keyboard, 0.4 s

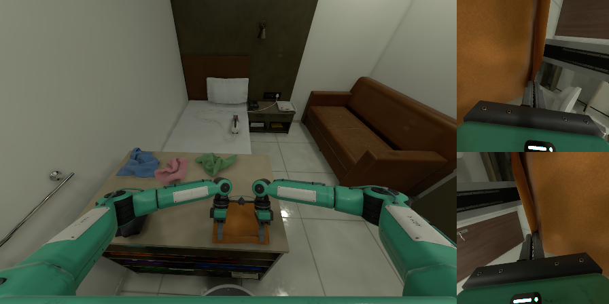R 138 694 229, -3 70 -72, 3 72 70, 3. L -35 692 235, -3 70 -72, -4 -72 -70, 2. Base. Head 0 42. Camera 1520, 0 67 74, 100 0 0

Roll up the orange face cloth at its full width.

R> f3 w2 k3 z3 L> f4 w3 k2 x2
